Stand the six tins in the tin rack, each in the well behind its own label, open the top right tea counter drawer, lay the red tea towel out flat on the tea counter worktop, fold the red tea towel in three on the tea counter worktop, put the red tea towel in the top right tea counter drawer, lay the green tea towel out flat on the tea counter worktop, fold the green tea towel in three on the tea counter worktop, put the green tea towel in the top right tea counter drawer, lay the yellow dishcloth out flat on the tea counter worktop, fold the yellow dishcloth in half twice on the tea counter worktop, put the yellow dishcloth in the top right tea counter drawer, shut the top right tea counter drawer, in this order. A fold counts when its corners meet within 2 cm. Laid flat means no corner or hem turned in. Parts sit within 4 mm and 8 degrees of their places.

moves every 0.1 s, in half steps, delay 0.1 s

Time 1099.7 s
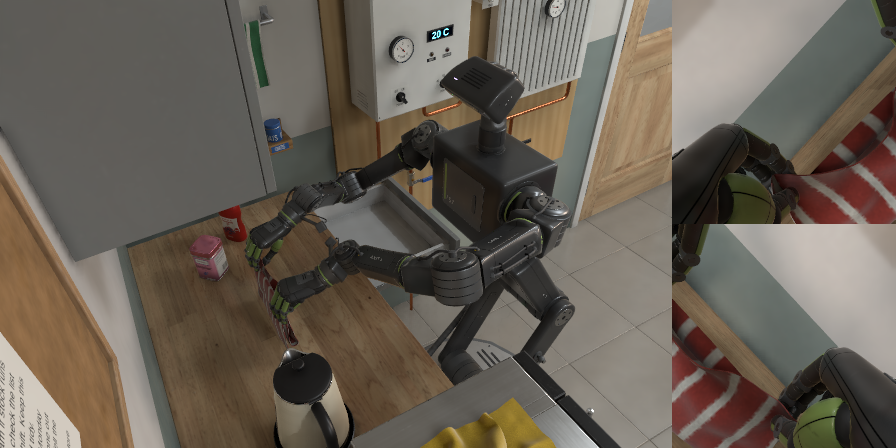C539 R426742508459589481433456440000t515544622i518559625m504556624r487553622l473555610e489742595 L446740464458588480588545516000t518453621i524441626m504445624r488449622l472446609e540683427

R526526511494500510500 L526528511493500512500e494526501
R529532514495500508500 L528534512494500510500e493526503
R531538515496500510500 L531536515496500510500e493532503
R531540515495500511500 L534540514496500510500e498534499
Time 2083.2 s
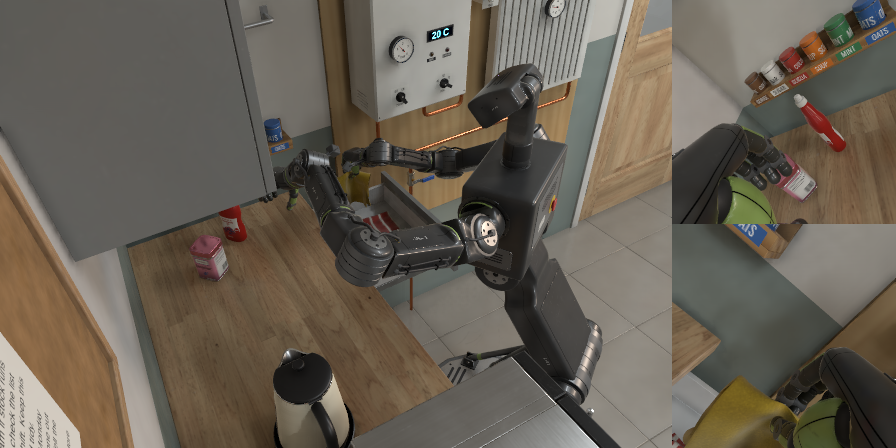C539 R488743614484595526450469581000t515543622i520558626m504558625r488552622l473554609e570738612 L445697525482597516573524436042t515481624i521425625m504425625r488424622l473422609e496665429

hold
hold
hold
hold
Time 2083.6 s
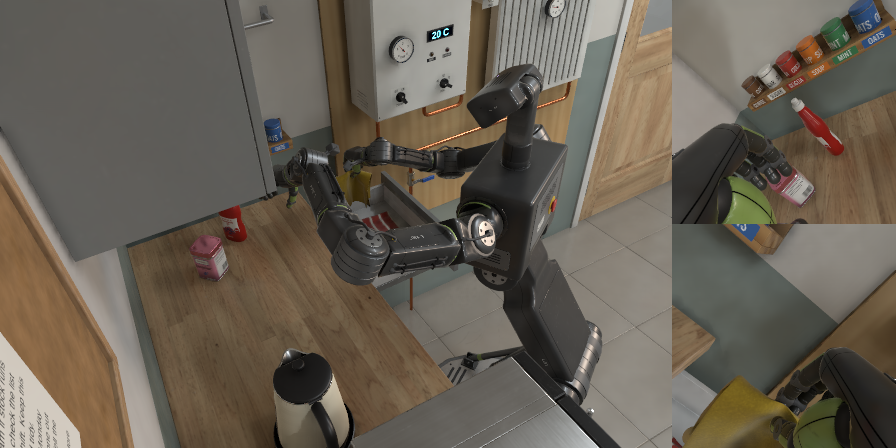C539 R489743614484595526451469581000t515543622i520558626m504558625r488552622l473554609e570738612 L445697525482597516573524436042t515481624i521425625m504425625r488424622l473422609e495665429

hold
hold
hold
hold
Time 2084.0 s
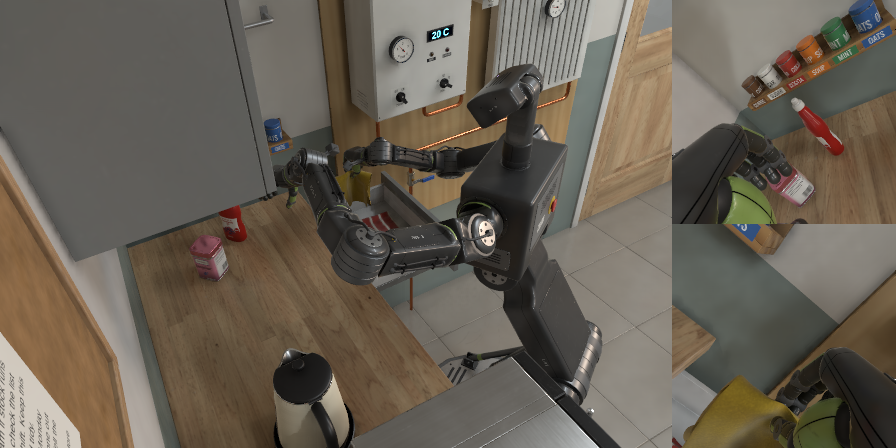C539 R489743614484595526451469581000t515543622i520558626m504558625r488552622l473554609e570738612 L445697525482597516573524436042t515481624i521425625m504425625r488424622l473422609e495665429

hold
hold
hold
hold
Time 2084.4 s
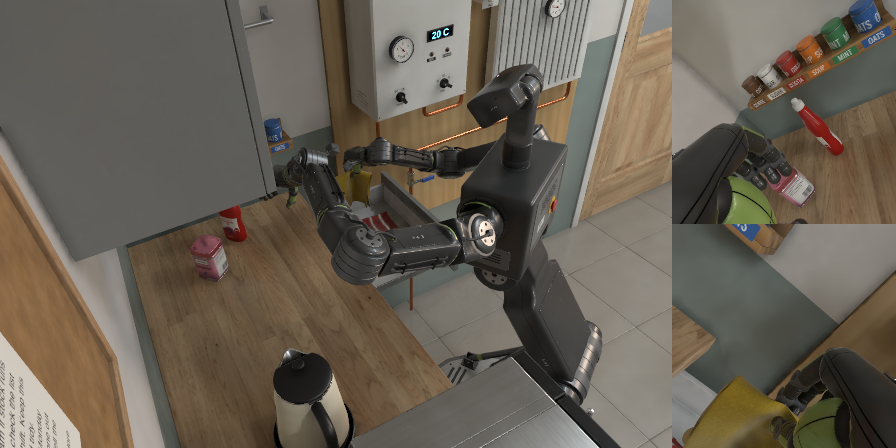C539 R489743614484595526451469581000t515543622i520558626m504558625r488552622l473554609e570738612 L445697525482597516573524436042t515481624i521425625m504425625r488424622l473422609e495665429

hold
R501518517503502502500
R499538532508502505500
R498546537510502506500
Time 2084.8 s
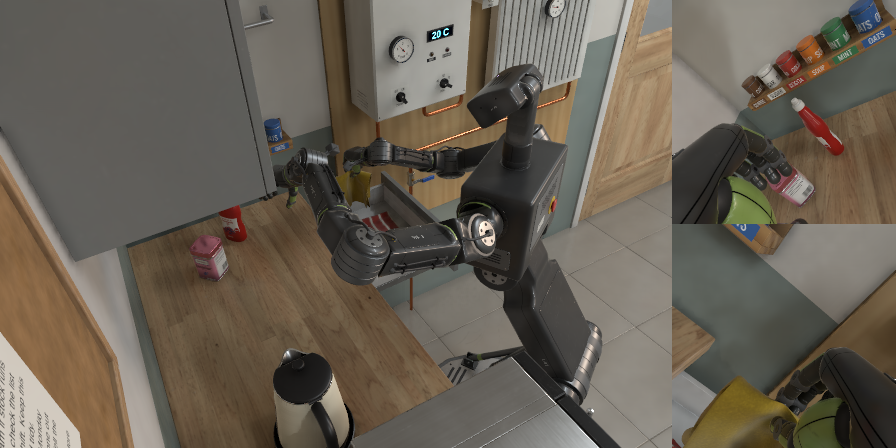C539 R488746616484595528452467581000t515543622i520558626m504558625r488552622l473554609e573740613 L445697525482597516573524436042t515481624i521425625m504425625r488424622l473422609e495665429

R498546534510504506500
R498548529510504506500
R496550528512502507500
R499550525512502507500
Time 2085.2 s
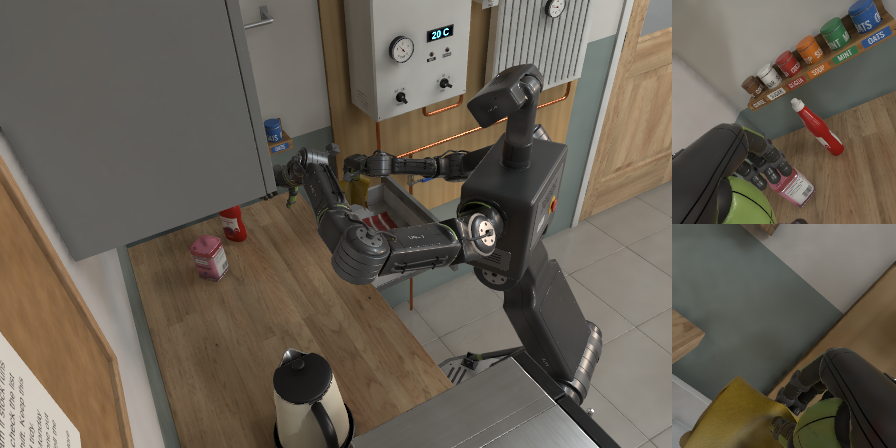C539 R487756624480591536455459579000t515543622i520558626m504558625r488552622l473554609e578744613 L445697525482597516573524436042t515481624i521425625m504425625r488424622l473422609e495665429

R498550522510502506500e517514499
R499552521510502506500e515512498
R500556519512502507500e513516494
R501558517512502507500t504521490
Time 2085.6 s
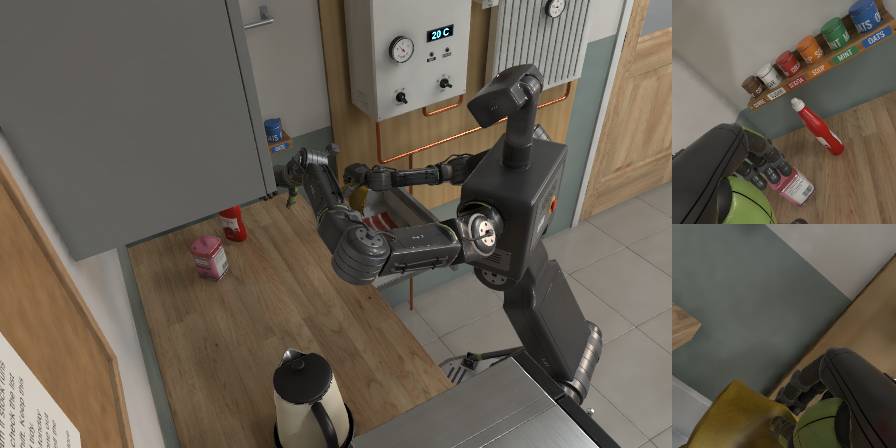C539 R486768628477587543458451576000t515543622i520558626m504558625r488552622l473554609e581748612 L445697525482597516573524436042t515481624i521425625m504425625r488424622l473422609e495665429

R500552514510502506500
R500530507507500504500
hold
hold
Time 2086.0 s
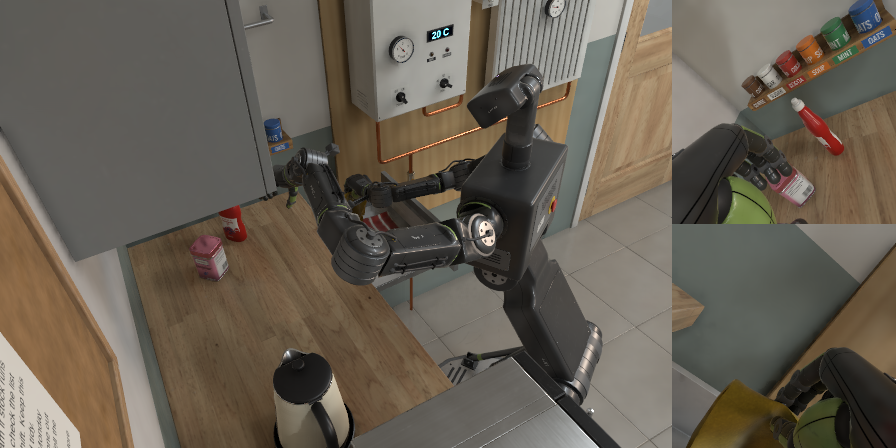C539 R485777631474583549460444573000t515544622i520558626m504558625r488552622l473554609e582750611 L445697525482597516573524436042t515481624i521425625m504425625r488424622l473422609e495665429

R504498500
hold
hold
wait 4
R509502489
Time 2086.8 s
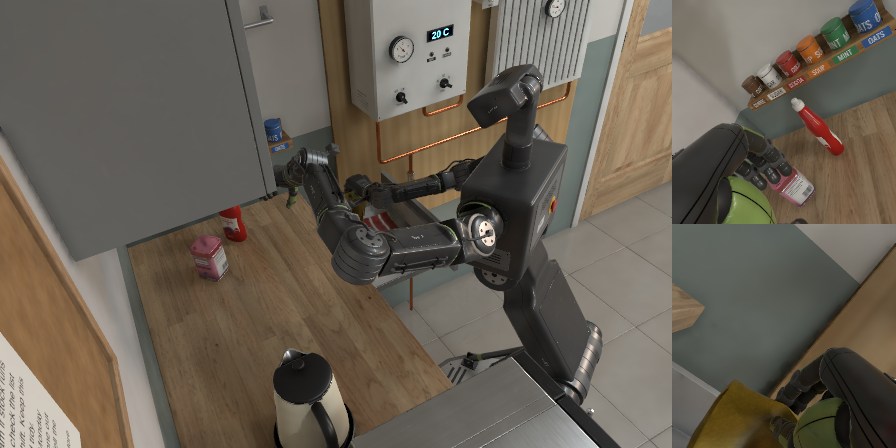C539 R486777631474583549460444573000t515544622i520558626m504558625r488552622l473554609e583750611 L445697525482597516573524436042t515481624i521425625m504425625r488424622l473422609e495665429

R514506478497500501500
R515510472l500499500
R516508475498502499500
R516510475497502498500
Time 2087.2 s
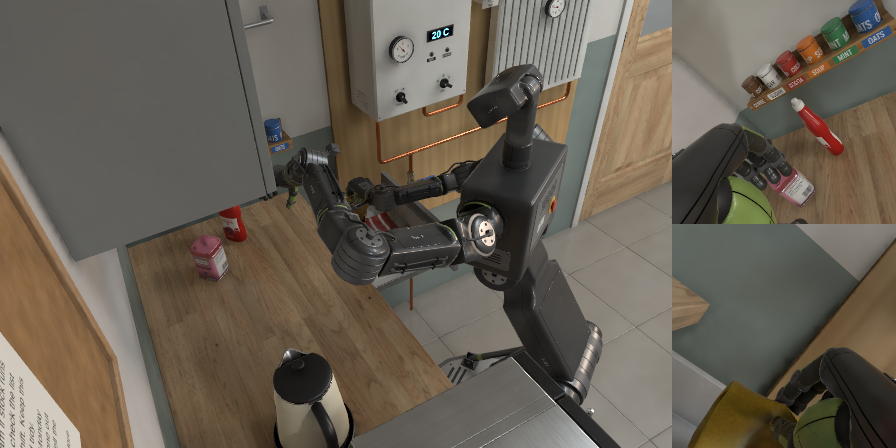C539 R488779626474584548460445574000t515544622i520558626m504558625r488552622l473554609e584753609 L445697525482597516573524436042t515481624i521425625m504425625r488424622l473422609e495665429

R514512473
R515512476497500498500
R515512476495500497500
R515512476492500497500e502502497
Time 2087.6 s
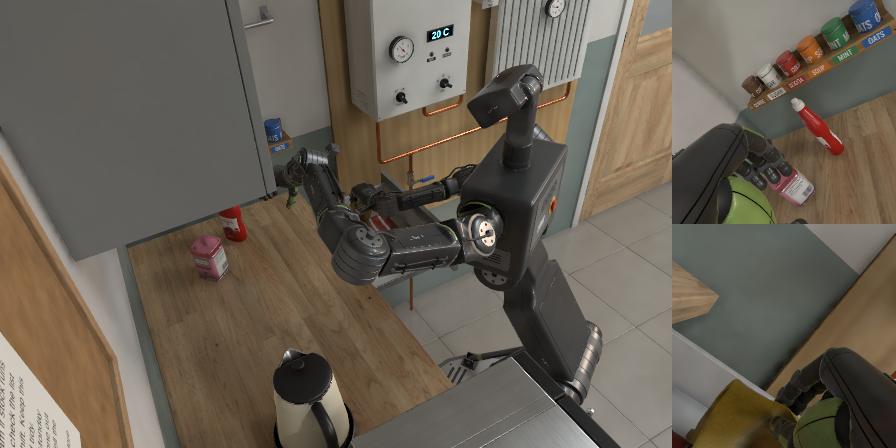C539 R491782621475585546460448575000t515544622i520558626m504558625r488552622l473553609e585755607 L445697525482597516573524436042t515481624i521425625m504425625r488424622l473422609e495665429

R515514476492500497500
R514514478493500496500
R514516478492500495500
R508508486
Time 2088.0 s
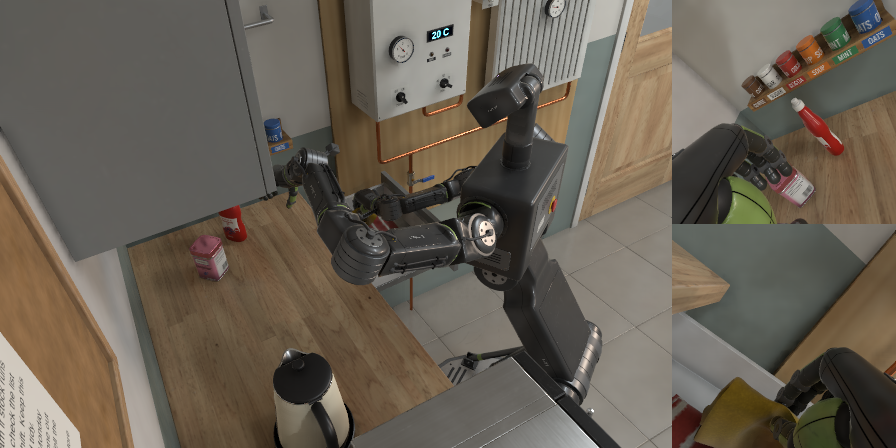C539 R493785615478588541459453578000t515544622i520558626m504558625r488552622l473553609e586756606 L445697525482597516573524436042t515481624i521425625m504425625r488424622l473422609e495665429

hold
R502498501
hold
hold
hold
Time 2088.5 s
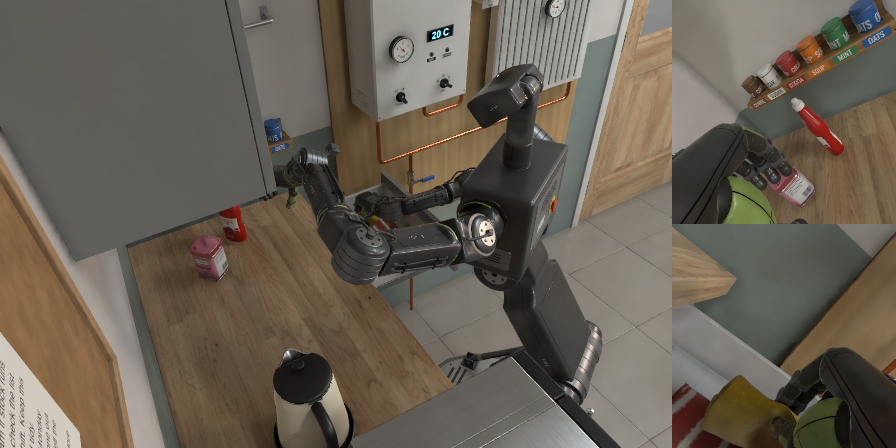C539 R494786614479589540458455579000t515543622i520558626m504558625r488552622l473553609e586756605 L445697525482597516573524436042t515481624i521425625m504425625r488424622l473422609e495665429

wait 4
R507504493498500499500
R512508484495500497500
R514510478492498497500
R514510478494498499500
R513512480495500497500
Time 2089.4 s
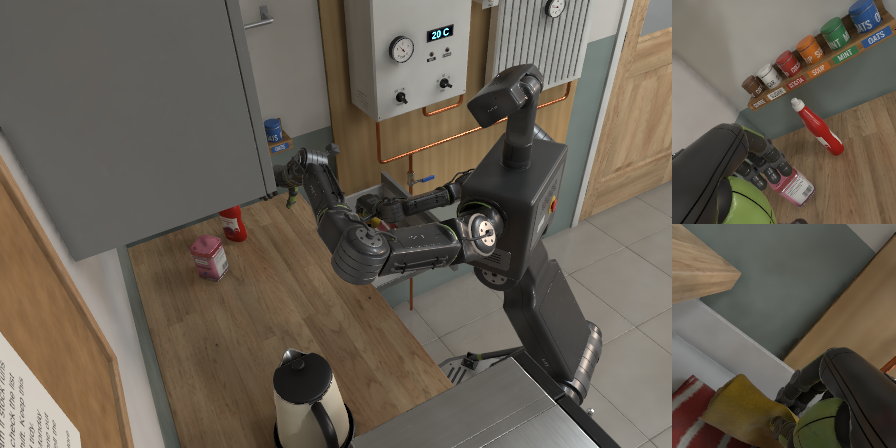C539 R496788611480591536457458580000t515543622i520558626m504558625r488552622l473553609e587758604 L445697525482597516573524436042t515481624i521425625m504425625r488424622l473422609e495665429

R513510480493500496500
R513510480493500496500
R513510480495500497500
R508506486497500498500
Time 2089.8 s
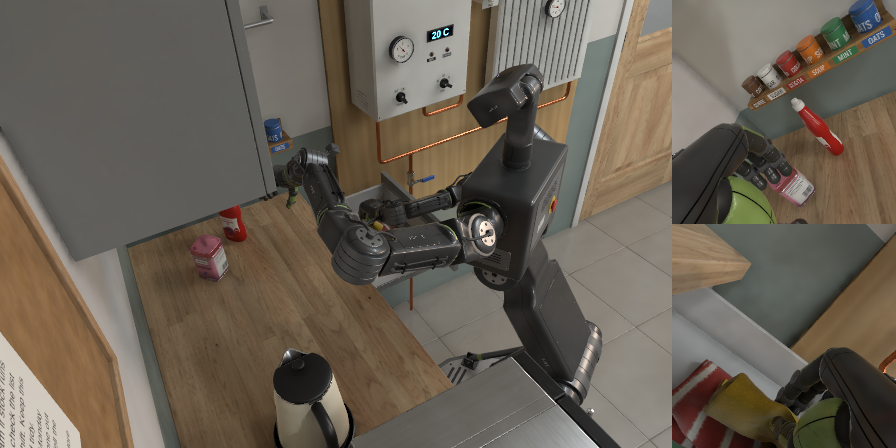C539 R498791606482593533456463582000t515543622i520558626m504558625r488552622l473553609e588759602 L445697525482597516573524436042t515481624i521425625m504425625r488424622l473422609e495665429

hold
hold
hold
hold
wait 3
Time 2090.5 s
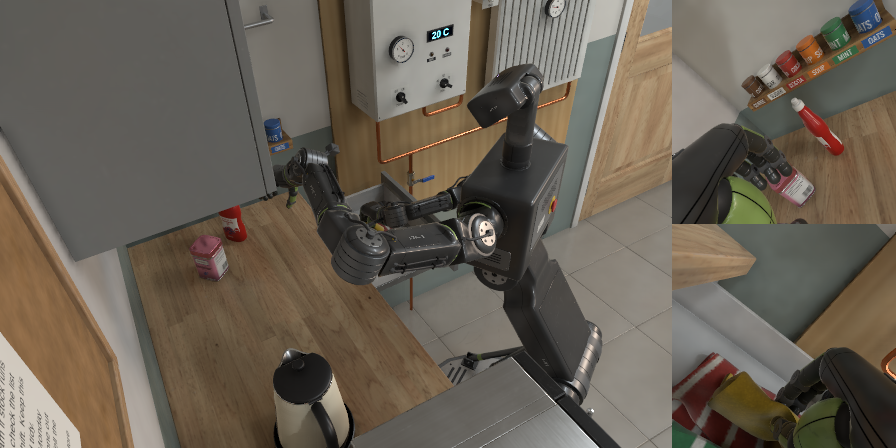C539 R499792605483593532456464582000t515543622i520558626m504558625r488552622l473553609e588759602 L445697525482597516573524436042t515481624i521425625m504425625r488424622l473422609e495665429

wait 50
R505502496499496502500
R509508489501492503500
R510512487502492501500
R508512486502492501500
R510512487502492501500
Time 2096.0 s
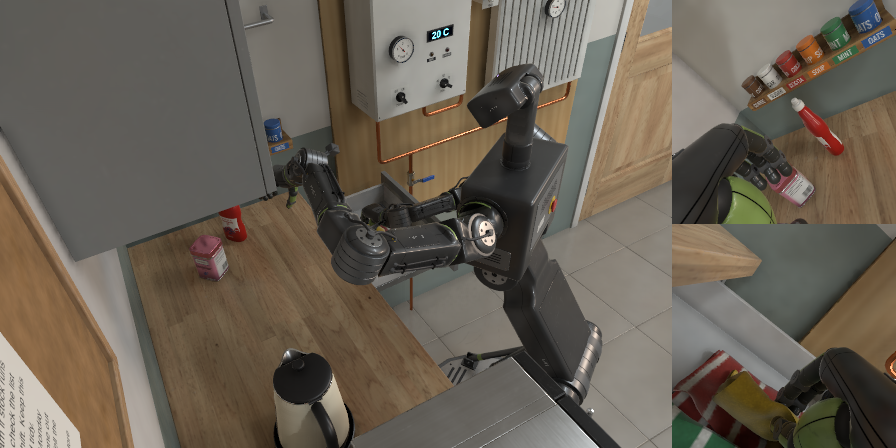C539 R500794603481593531452463580000t515543622i520558626m504558625r488552622l473553609e590760602 L445697525482597516573524436042t515481624i521425625m504425625r488424622l473422609e495665429

R510512487502492501500
R509512489500490500500
R509514489499490502500e511498509
R509514489501490503500
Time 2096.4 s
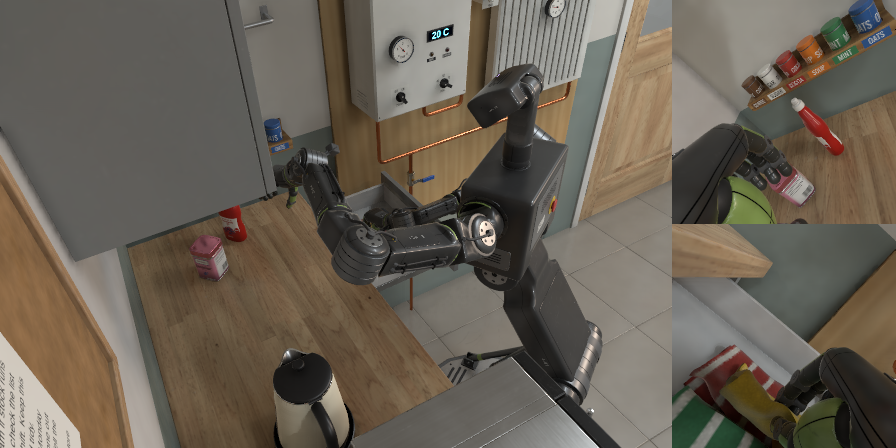C539 R501797600478593531447463576000t515543622i520558626m504558625r488552622l473553609e593761603 L445697525482597516573524436042t515481624i521425625m504425625r488424622l473422609e495665429

R509512489502490501500
R510512487502490501500
R507510488502490501500
R504506493
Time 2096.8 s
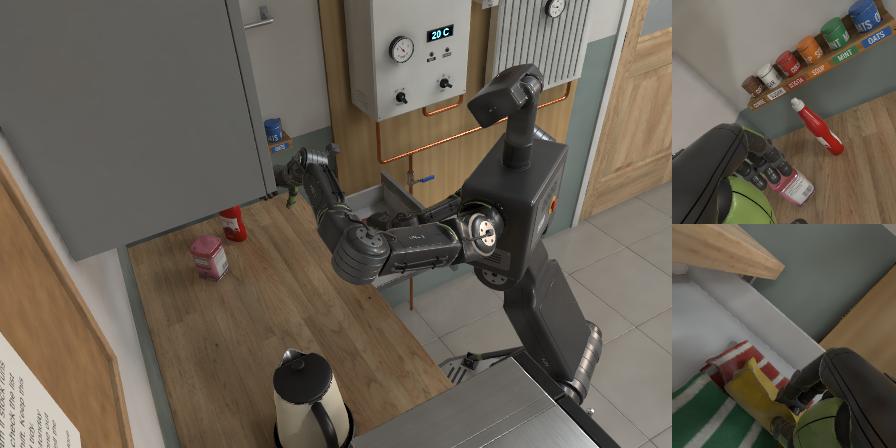C539 R503800597475592530442461571000t515543622i520558626m504558625r488552622l473553609e596761604 L445697525482597516573524436042t515481624i521425625m504425625r488424622l473422609e495665429

hold
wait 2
R504498500
hold
R504498498497500498500t503516493i500487495m500493497r500501500l500502500
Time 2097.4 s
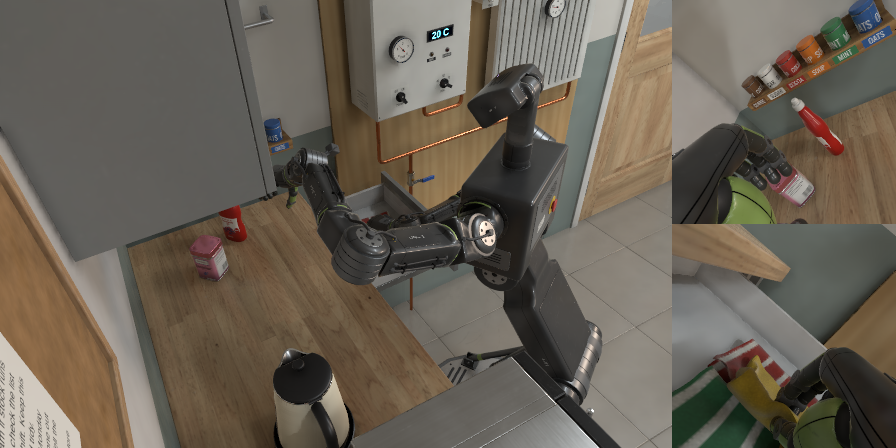C539 R503801597475592530440461570000t515543622i520558626m504558625r488552622l473553609e597761604 L445697525482597516573524436042t515481624i521425625m504425625r488424622l473422609e495665429

R506500494493500496500t501501499i500496498m500499499r500506500l500506500
R507500493492500495500t500490502i500503500m500504500r500508499l498510500
R510500492491500492500t500489502i500504500r500508500l499508500
R511498490491500492500t500483502i500510500m500508500r500510500l500508500
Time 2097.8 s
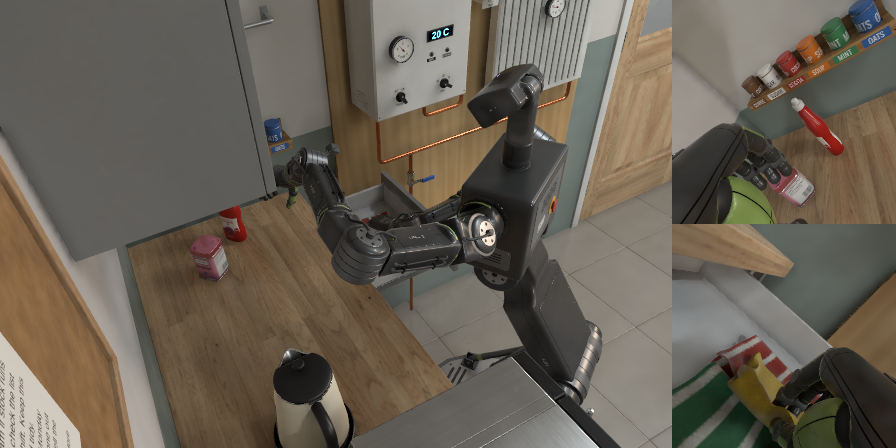C539 R504801595478594525439467572006t515538623i521559625m504560625r488558621l472561609e597761604 L445697525482597516573524436042t515481624i521425625m504425625r488424622l473422609e495665429

R509498489491500492500t500492501i500505500m500504500r500505500
R509500489491500492500t500492500i500507500m500508500r500508500l501508500
R510500487493500493500t500497500m500505500r500505500l500505500
R510498487492500495500t500493500i500508500m500508500r500508500l500508500
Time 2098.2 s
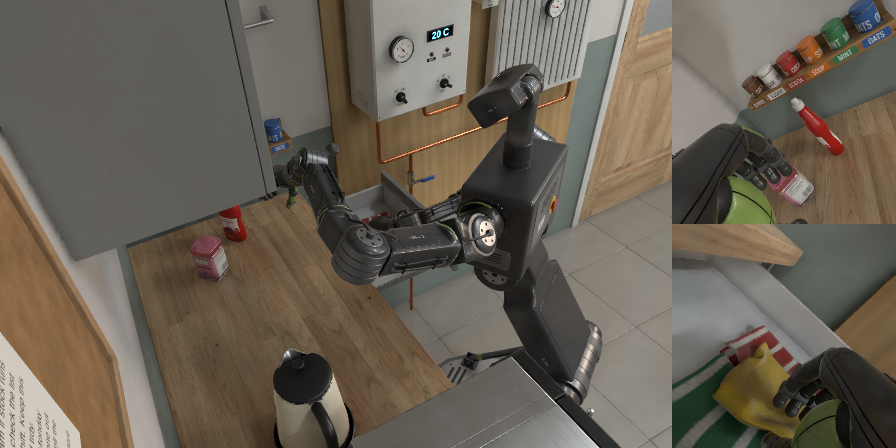C539 R506801593484597519437475574027t515526624i521567625m504568625r488568622l473570609e596761603 L445697525482597516573524436042t515481624i521425625m504425625r488424622l473422609e495665429

R510498487490500494500t500496500i500504500m500504500r500504500l500504500
R512498489491500492500t500494500i500506500m500506500r500506500l500506500
R510498487493500493500
R508498491493500493500
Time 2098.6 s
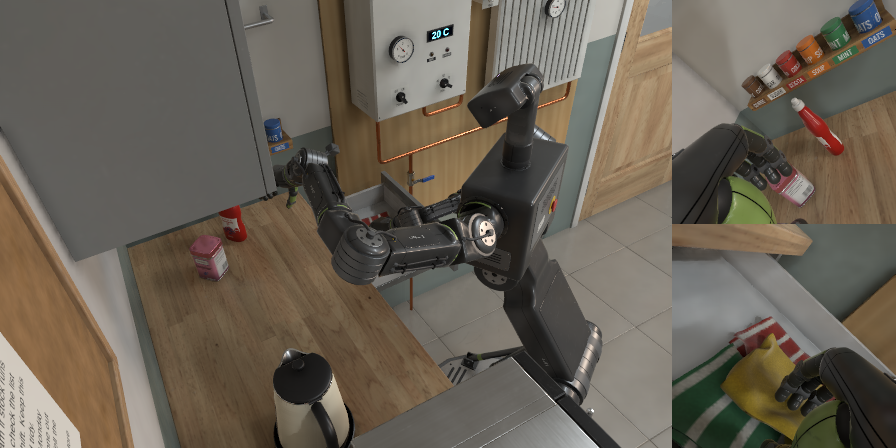C539 R508802590489599513436483575040t515520624i521575625m504575625r487575622l473577610e596762603 L445697525482597516573524436042t515481624i521425625m504425625r488424622l473422609e495665429

R507496493491500492500
R507494493
R505492492e495496504
R507488493
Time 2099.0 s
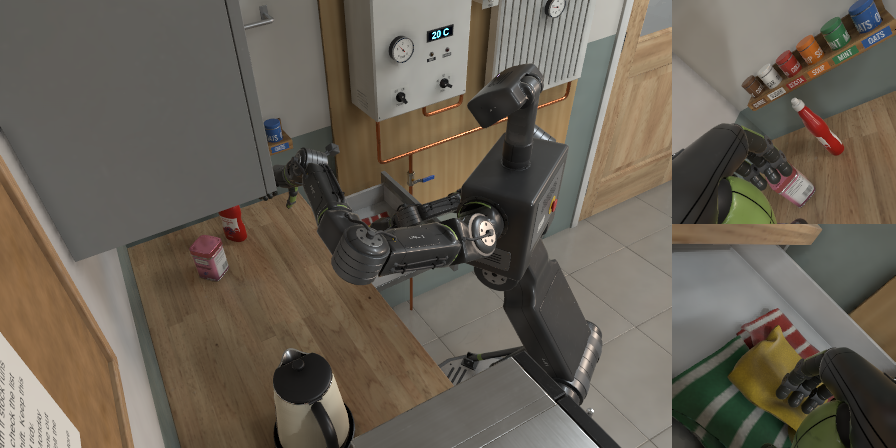C539 R509801588493599508436490576044t515518624i521576625m504576625r487577622l473578610e595762603 L445697525482597516573524436042t515481624i521425625m504425625r488424622l473422609e495665429

R506478494
R506464494
R503450495
R504440498
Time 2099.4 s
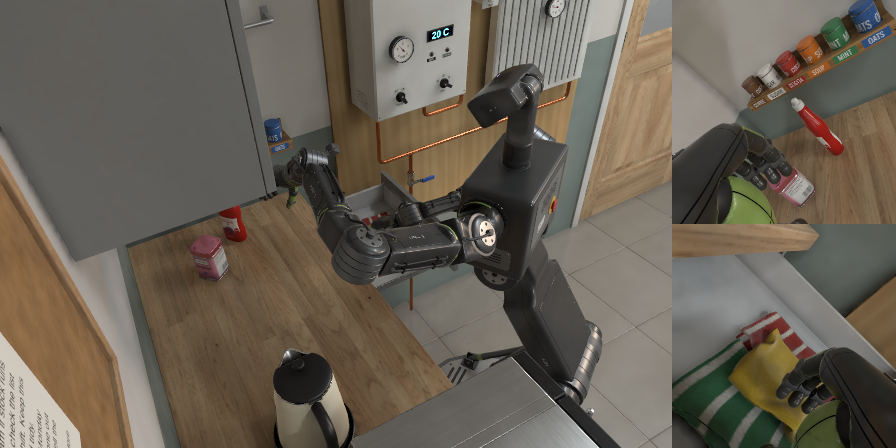C539 R510795586493599508436489576044t515518624i521576625m504576625r487577622l473578610e594761603 L445697525482597516573524436042t515481624i521425625m504425625r488424622l473422609e495665429

R503436499
R503456499
R503482499
hold
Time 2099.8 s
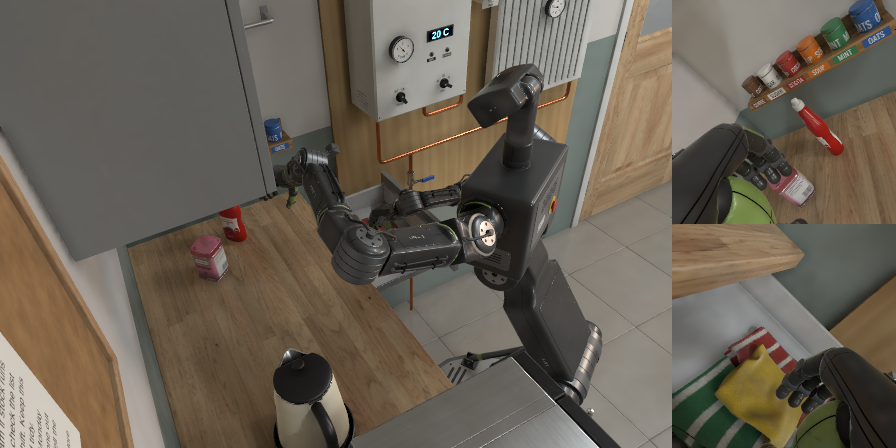C539 R510785586493599508436489576044t515518624i521576625m504577625r487577622l473578610e591759604 L445697525482597516573524436042t515481624i521425625m504425625r488424622l473422609e495665429

hold
R507482519496500502500e504490519
R514466537493502503500
R519462545492504502500
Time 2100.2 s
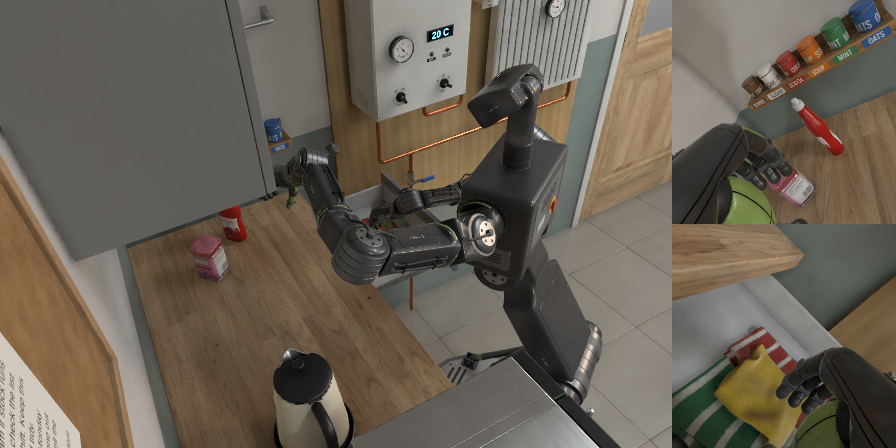C539 R510783588492599506436490576044t515518624i521576625m504577625r487577622l473578610e593758607 L445697525482597516573524436042t515481624i521425625m504425625r488424622l473422609e495665429

R522468544492504502500
R521474546493502503500
R522480547496502502500
R524484548496504502500
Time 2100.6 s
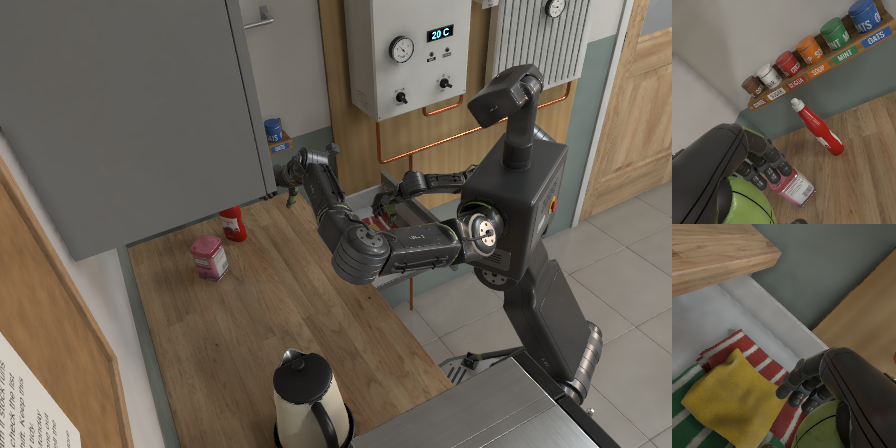C539 R514777598491600501438493578044t515518624i521576625m504577625r487577622l473578610e599755613 L445697525482597516573524436042t515481624i521425625m504425625r488424622l473422609e495665429

R526486549496504502500
R527490552496502502500e543482529
R526494549495502504500e543480529
R518496532e527488517
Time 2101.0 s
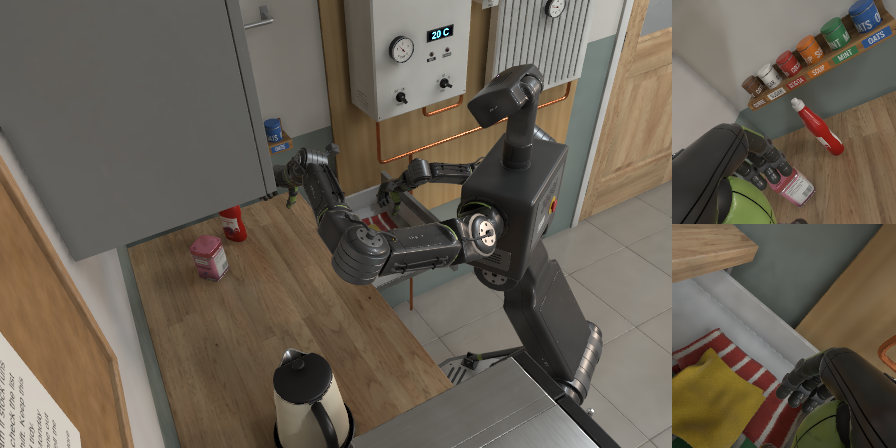C539 R519774608489599499440494580044t515518624i521576625m504577625r487577622l473578610e608752619 L445697525482597516573524436042t515481624i521425625m504425625r488424622l473422609e495665429

hold
hold
hold
R503498499
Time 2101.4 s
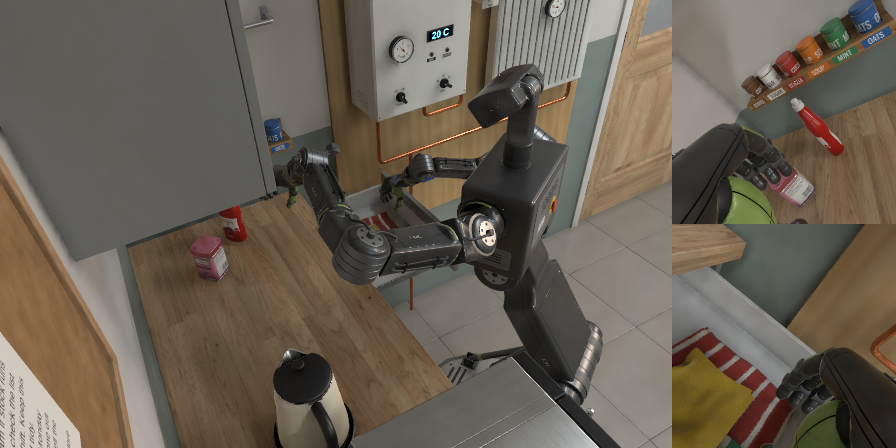C539 R521774611488599498440495580044t515518624i521576625m504577625r487577622l473578610e609751620 L445697525482597516573524436042t515481624i521425625m504425625r488424622l473422609e495665429

hold
R506496506501494503500
R508494514504484509500
R509492520505476515500
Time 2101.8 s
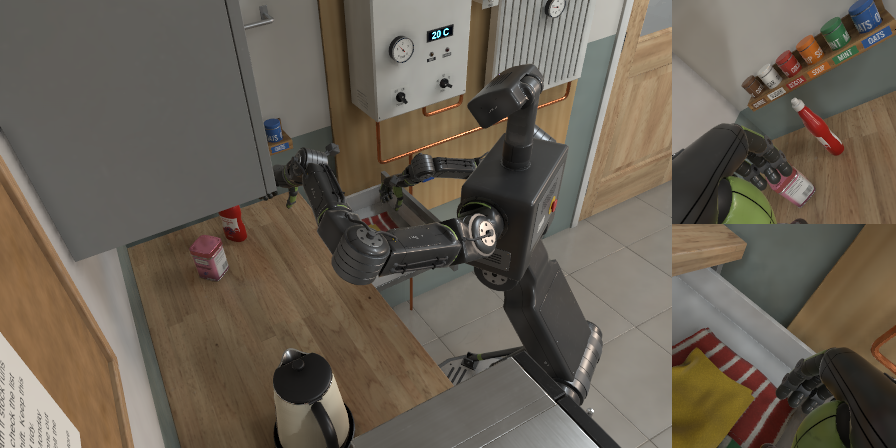C539 R521774612487599498438494578044t515518624i521576625m504577625r487577622l473578610e613750621 L445697525482597516573524436042t515481624i521425625m504425625r488424622l473422609e495665429

R511490521504474517500
R511490521502474515500
R511490521504474517500
R511490521504474517500
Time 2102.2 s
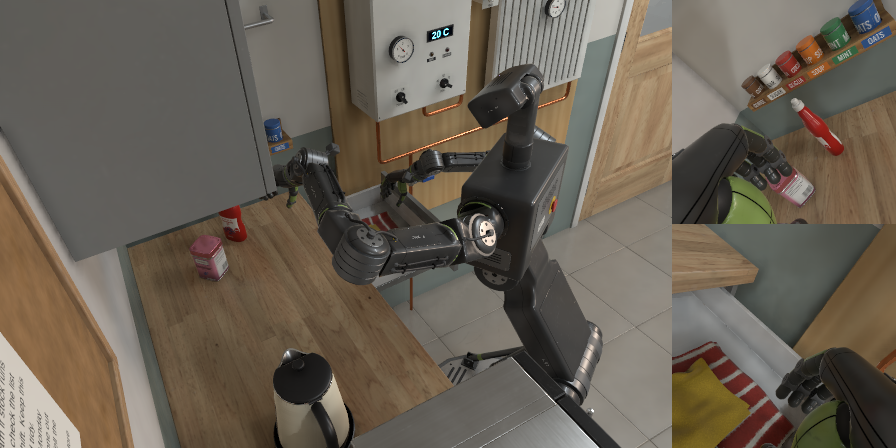C539 R522772616476597497425484565044t515518624i521576625m504577625r487577622l473578610e626745625 L445697525482597516573524436042t515481624i521425625m504425625r488424622l473422609e495665429

R511490521504474517500
R511490521504472517500
R509492520505472515500
R509492520505474515500
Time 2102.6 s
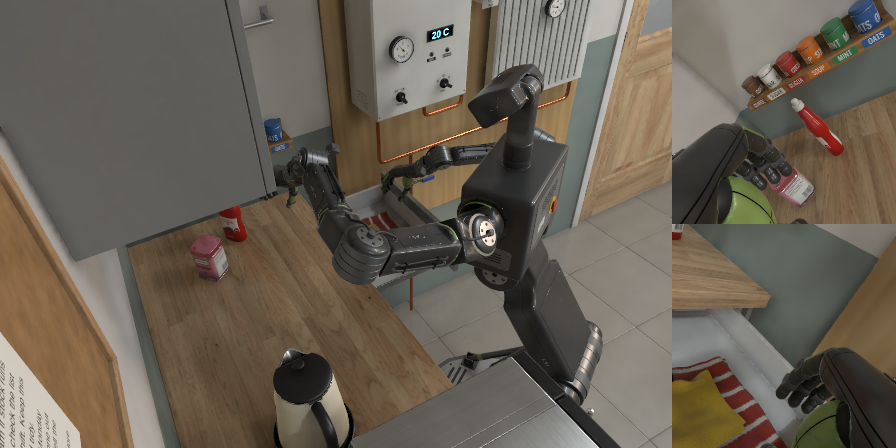C539 R524770621466594494416473547044t515518624i521576625m504577625r487577622l473578610e637736628 L445697525482597516573524436042t515481624i521425625m504425625r488424622l473422609e495665429

R509490520504474517500
R509490520502474515500
R509492520502472515500
R507492516503480514500
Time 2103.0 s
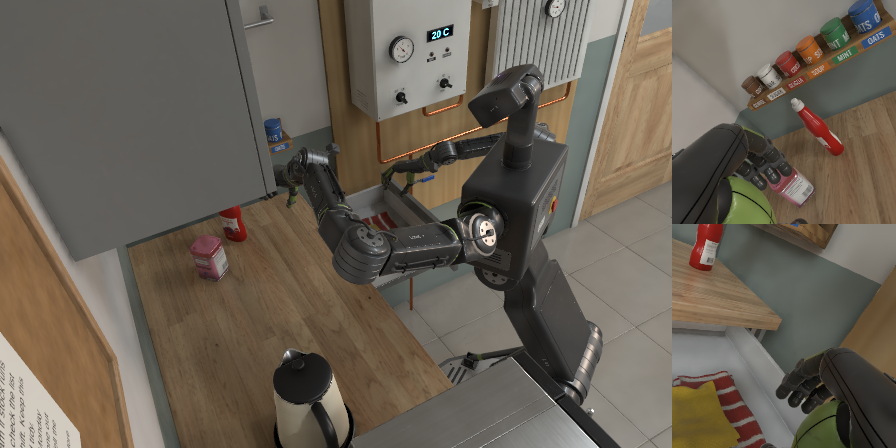C539 R525769625458590489412462529044t515518624i521576625m504577625r487577622l473578610e642726632 L445697526482597516573524436042t515481624i521425625m504425625r488424622l473422609e495665429

R504494509
hold
hold
hold
hold
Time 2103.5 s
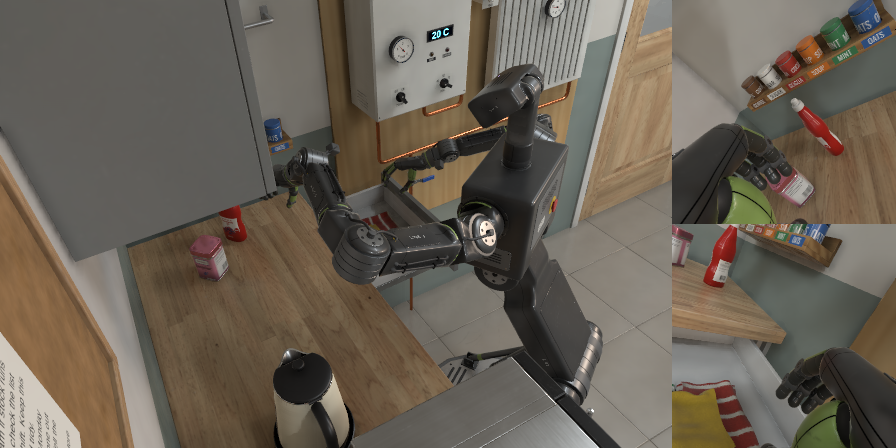C539 R525768627454588487412458524044t515518624i521576625m504577625r488577622l473578610e643724632 L445697526482597516573524436042t515481624i521425625m504425625r488424622l473422609e495665429

hold
R502498497
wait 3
L527516521500504500500t500501500i500499500e489508510
L551532543500508500500m500499500r500499500e484506518
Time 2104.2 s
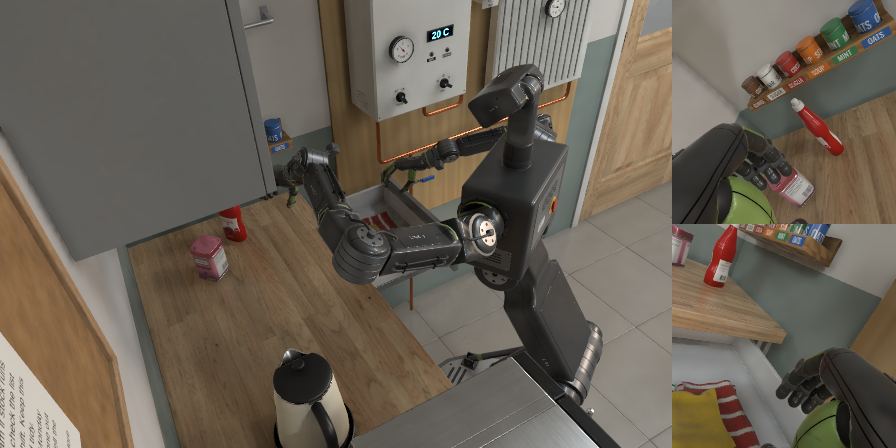C539 R525768626454588487412458524044t515518624i521576625m504577625r488577622l473578610e643724632 L445697526482597516573525436042t515481624i521425625m504425625r488424622l473422609e495666430

L557540552500510500500
L557540552500510500500t500501500i500499500l500499500
L557544552500508500500
L556546549502508501500t500501500i500499500m500499500r500499500
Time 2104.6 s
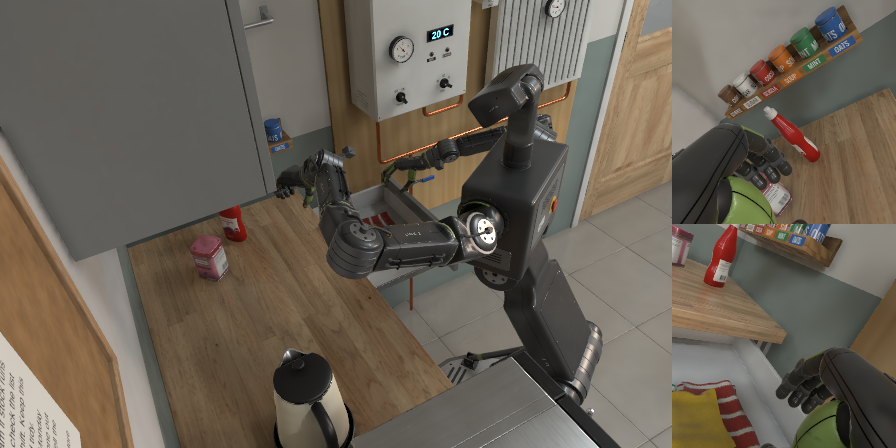C539 R525768626454588487412458524044t515518624i521576625m504577625r488577622l473578610e643724632 L457707537483597517568524431044t515482624i521424625m504424625r487423622l473421609e491665436

L553546547500510500500l500499500
L551548546500510500500t500501500i500499500m500499500e482492548
L550548548501510498500e482494552
L550550545501510498500e480502551
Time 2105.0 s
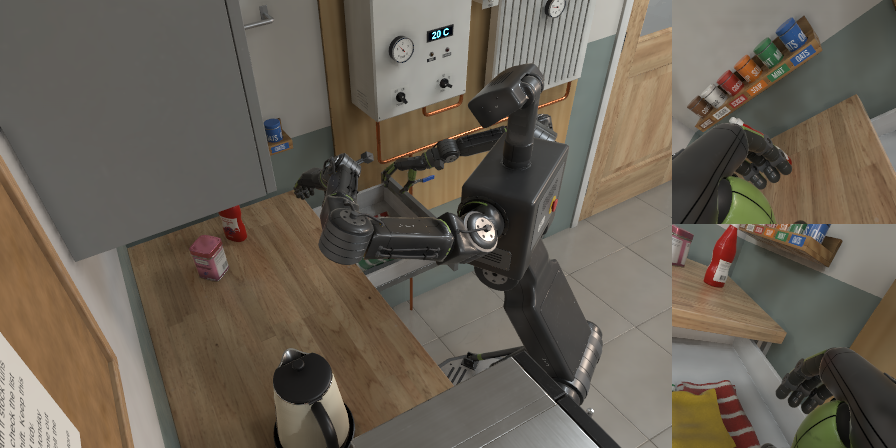C539 R525768626454588487412458524044t515518624i521576625m504577625r487577622l473578610e643724632 L469717548484597518563524426045t515483624i521423625m504423625r487422622l473420609e487664446

L548552544503510499500e478512554
L547552546504510500500
L545554545504508500500
L545556545504508500500
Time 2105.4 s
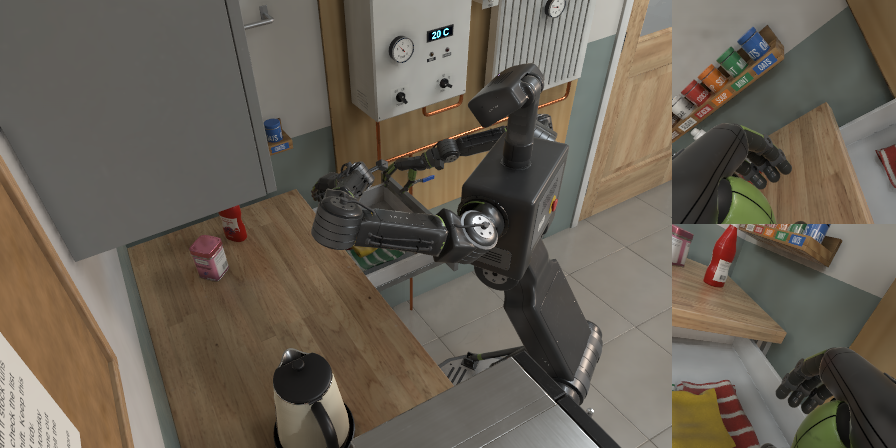C539 R525768626454588487412458524044t515518624i521576625m504577625r487577622l473578610e643724632 L479729559486597521558525422046t515483624i521423625m504422625r487422622l473420609e482667459

L545558545504510500500
L545558545504510500500e483540565
L543562544504508500500e484544563
L542562543506510501500e489550564
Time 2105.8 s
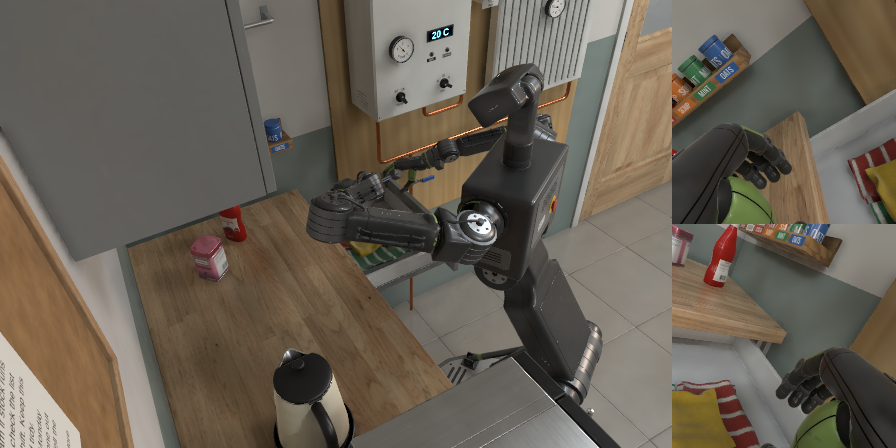C539 R525768626454588487412458524044t515518624i521576625m504577625r487577622l473578610e643724632 L488742569487596524552527419046t515483624i521423625m504422625r487422622l473420609e478676473

L541564540506510501500e492556561
L538566538504508500500
L537568535504508500500
L534566533504510500500
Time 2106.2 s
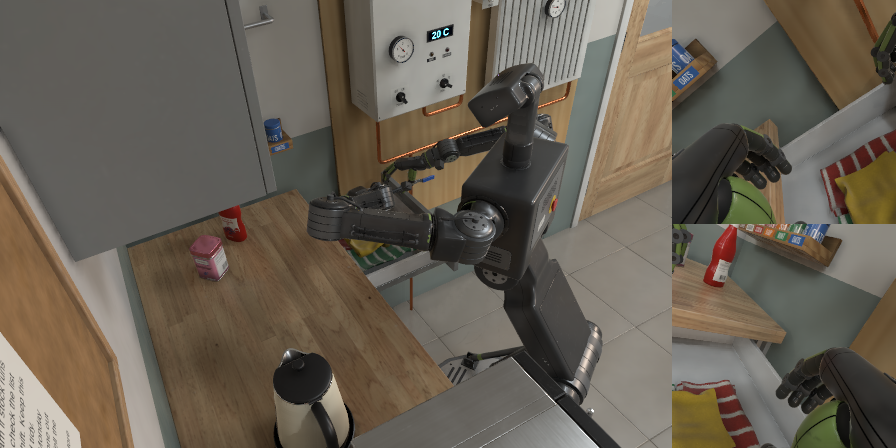C539 R525768627454588487412458524044t515518624i521576625m504577625r488577622l473578610e643724632 L497756578489595528547530417046t515483624i521423625m504422625r487422622l473420609e477689485

L531566529504508500500e503562540
L528568527506506501500e509562539
L527572524506504501500e513568536
L527576521506502501500e516574531
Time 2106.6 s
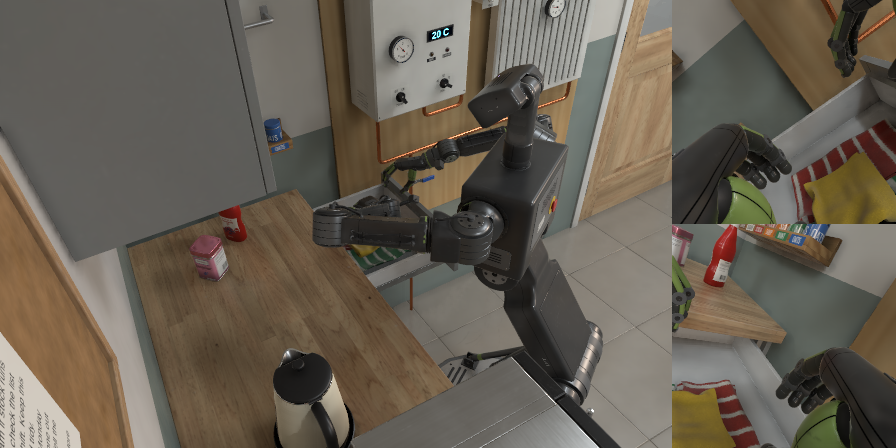C539 R525768627454588487412458524044t515518624i521576625m504577625r487577622l473578610e643724632 L503771586490594532542533416046t515483624i521423625m504422625r487422622l473420609e479703493

L525580520505500503500e521578530
L522578518505500503500e525576525
L521580515506500501500e528574522
L519578512506500501500e529568518
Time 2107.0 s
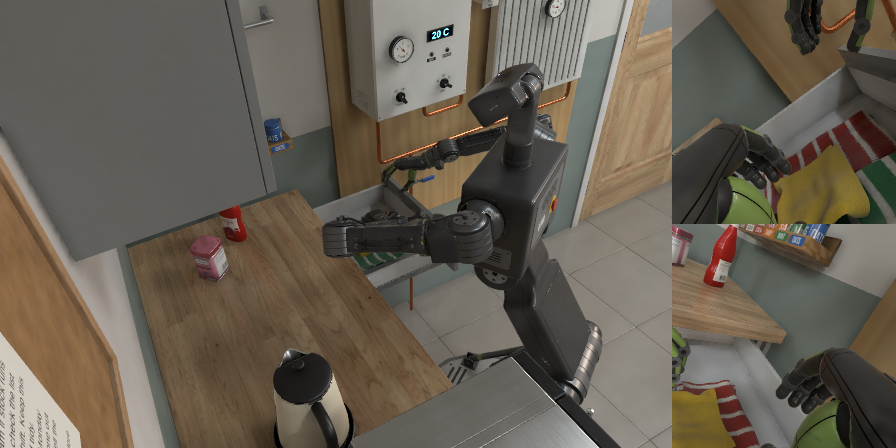C539 R525768627454588487412458524044t515518624i521576625m504577625r488577622l473578610e643724632 L508789591488593535541537417046t515483624i521423625m504422625r487422622l473420609e484719499

L513546506505500503500
L504514500
hold
hold
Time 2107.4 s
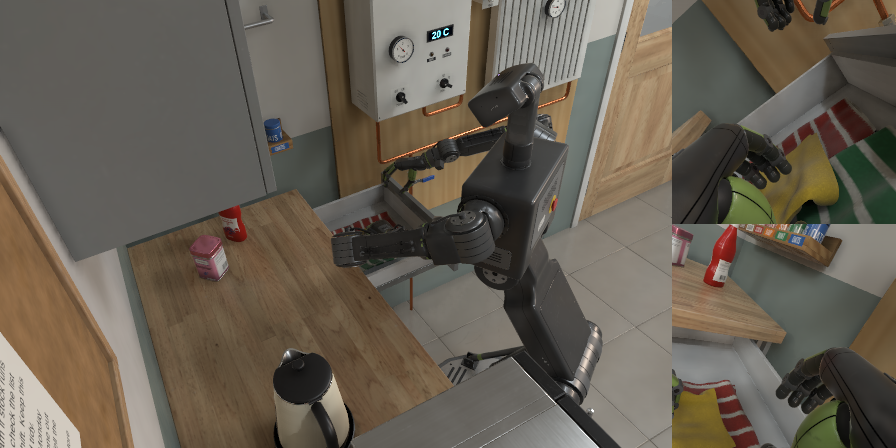C539 R525768626454588487412458524044t515518624i521576625m504577625r487577622l473578610e643724632 L510797592487592538541540418046t515483624i521423625m504422625r487422622l473420609e487725500

hold
hold
L499498497
L499498494
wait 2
L499498497
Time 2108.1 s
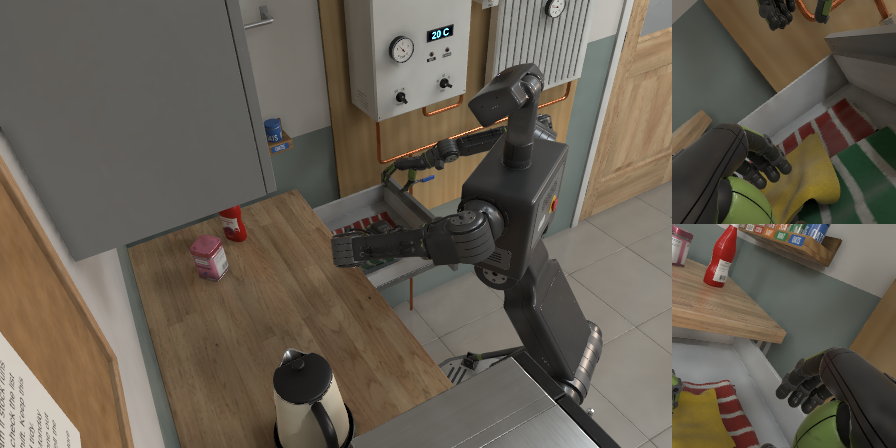C539 R525768627454588487412458524044t515518624i521576625m504577625r488577622l473578610e643724632 L510797592487592538541539418046t515483624i521423625m504422625r487422622l473420609e487725500

hold
L498500499
L499504502
L500506504
L500506504
L500506504
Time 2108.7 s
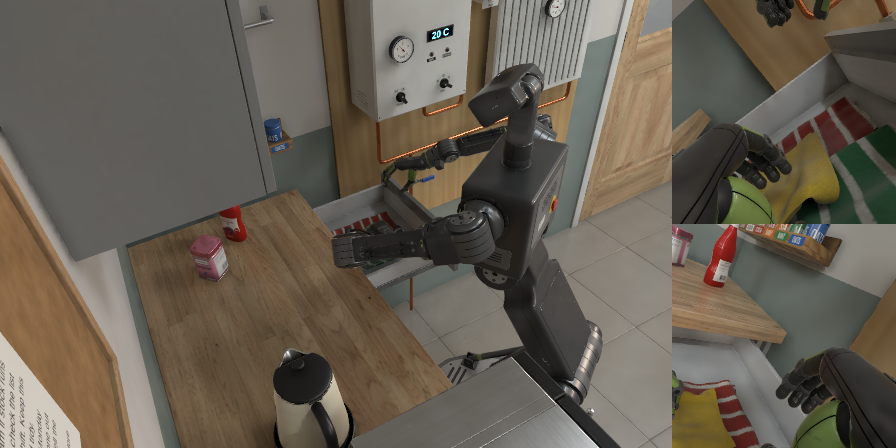C539 R525768627454588487412458524044t515518624i521576625m504577625r487577622l473578610e643724632 L509799593487592537541539418046t515483624i521423625m504422625r487422622l473420609e487726500

L500508504
L500508504e506512501
L500506504498500499500e506514499
L500506504e506514499
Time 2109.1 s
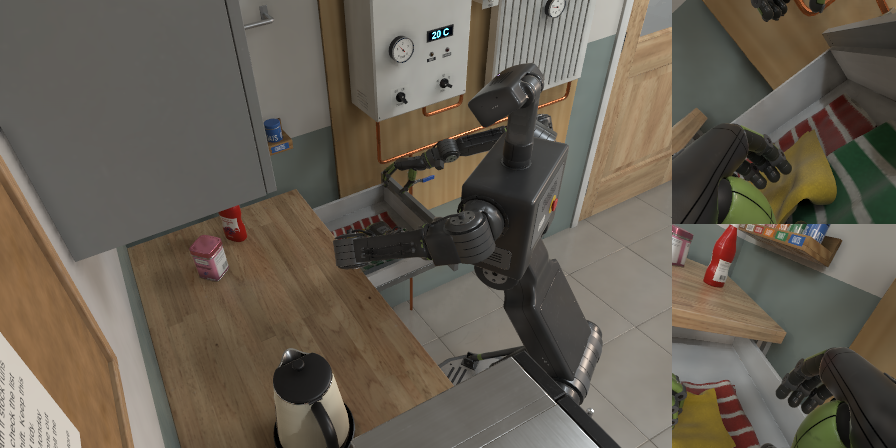C539 R525768627454588487412458524044t515518624i521576625m504577625r487577622l473578610e643724632 L509801594487592537541539417046t515483624i521423625m504422625r487422622l473420609e488728501

L498506503e506514499
L501506503
L500504500
hold
